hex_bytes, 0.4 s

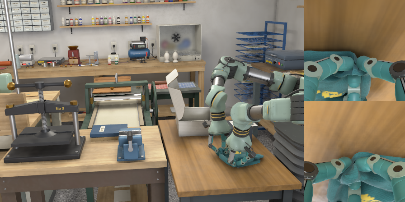R 283 608 1308, 10 99 -12, 99 -9 8, 7, tips 0 -13 144, 10 4 143, -10 6 143. L 315 604 1205, -3 96 28, -67 19 -71, 5, tips 0 12 145, 8 -4 143, -9 -6 144. Base. Camera 622, -1 27 96, 100 3 0

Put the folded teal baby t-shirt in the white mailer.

7EF8177E080F803802EFF8008008008008008008008008007F57F17DB7E47E77EEFFF800800800800800800800800800800800800
